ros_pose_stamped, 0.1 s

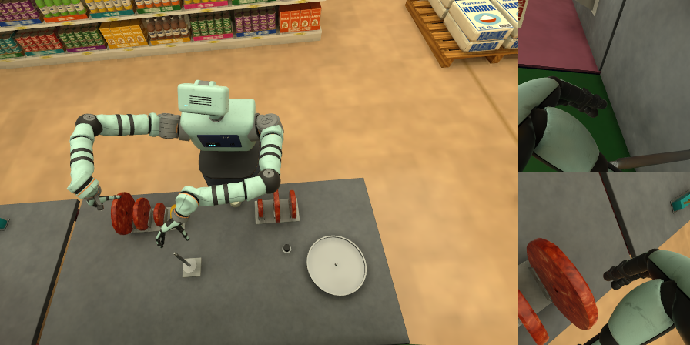R 456 -397 1090, -36 31 -88, 20 -90 -39, 81, tips 13 -10 103, 18 89 104, 3 89 105. L 596 -116 1049, 50 9 -86, -27 96 -6, 81, tips 13 9 104, 20 -86 105, 5 -87 105. Base. Camera 884 283 2051, -51 -8 -86, -5 100 -6
right_pose: {position: {x: 0.4560, y: -0.3974, z: 1.0900}, orientation: {x: -0.960, y: -0.133, z: 0.163, w: 0.182}}
right_gripper: {position: 0.0806}
right_thumb: {thumb_x: 0.0127, thumb_y: -0.0103, thumb_z: 0.1033}
right_index: {index_x: 0.0178, index_y: 0.0890, index_z: 0.1043}
right_middle: {middle_x: 0.0034, middle_y: 0.0895, middle_z: 0.1053}
left_pose: {position: {x: 0.5958, y: -0.1160, z: 1.0489}, orientation: {x: -0.140, y: 0.954, z: 0.006, w: 0.265}}
left_gripper: {position: 0.0806}
left_thumb: {thumb_x: 0.0128, thumb_y: 0.0086, thumb_z: 0.1038}
left_index: {index_x: 0.0198, index_y: -0.0861, index_z: 0.1053}
left_middle: {middle_x: 0.0053, middle_y: -0.0873, middle_z: 0.1055}
base: {forward: 0.0000, left: 0.0000, turn_left: 0.000}

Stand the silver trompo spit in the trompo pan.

right_pose: {position: {x: 0.4557, y: -0.3973, z: 1.0902}, orientation: {x: -0.960, y: -0.133, z: 0.164, w: 0.182}}
right_thumb: {thumb_x: 0.0126, thumb_y: -0.0102, thumb_z: 0.1033}
left_pose: {position: {x: 0.5973, y: -0.1138, z: 0.9901}, orientation: {x: -0.136, y: 0.959, z: 0.021, w: 0.246}}
left_thumb: {thumb_x: 0.0127, thumb_y: 0.0081, thumb_z: 0.1034}
left_index: {index_x: 0.0199, index_y: -0.0864, index_z: 0.1049}
left_middle: {middle_x: 0.0053, middle_y: -0.0872, middle_z: 0.1055}
